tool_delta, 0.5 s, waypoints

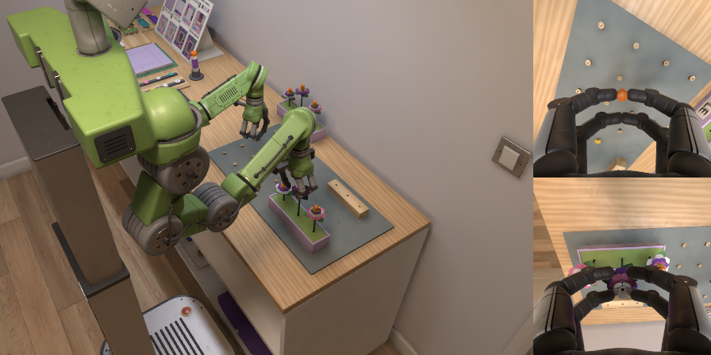R 92 987 984, 1 100 5, -54 -4 84, 14, tips 19 -17 130, 18 13 129, -18 19 131, -18 -18 131. L -36 1068 1332, 0 100 0, 52 0 86, 10, tips 19 13 130, 18 -13 130, -18 -6 130, -18 6 130. Base. Camera 1180, 0 69 72, 100 0 0

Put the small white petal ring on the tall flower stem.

R501500503500500500501t500500499i500500500m500495498r500504497 L500500500500500500490t500496498i500505498m500505497r500495497 B500500500
